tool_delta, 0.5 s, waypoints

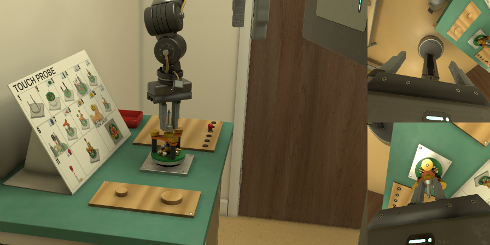R -26 481 1296, 0 100 0, -88 0 -48, 23. L 114 140 875, 0 100 0, -18 0 98, 110. Camera 592, 1 34 94, 100 -3 0

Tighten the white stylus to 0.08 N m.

R500500500501500618490 L500500500
